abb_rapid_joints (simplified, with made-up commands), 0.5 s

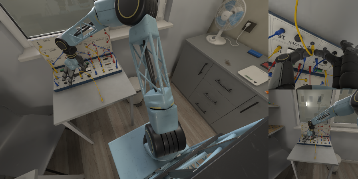R joints 12 40 47 96 -34 51 -66, 738 267 81, 11 10 -99, -38 92 5, 4, tips 0 -16 158, 30 97 176, 0 11 160, -30 108 170. Torso joints 330. Base. Camera 6 170 693, 53 -27 -80, -46 -89 0
MoveAbsJ [12.4,39.5,47.4,95.7,-33.8,51.1,-65.8], v10, fine, tool0;
g_MoveTo 3.9;
Set_thumb [0.0,-15.8,158.4];
Set_index [30.3,96.9,175.8];
Set_middle [0.0,11.4,160.4];
Set_ring [-30.3,108.1,170.3];
Set_torso [329.9];
Set_base [0.0,0.0,0.0];

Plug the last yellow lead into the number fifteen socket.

MoveAbsJ [11.1,40.0,46.6,94.7,-34.4,52.9,-65.4], v20, fine, tool0;
g_MoveTo 0.0;
Set_thumb [0.0,-8.6,154.1];
Set_index [30.3,97.0,175.7];
Set_middle [0.0,-0.1,154.1];
Set_ring [-30.3,108.2,170.2];
Set_base [0.1,0.0,0.0];
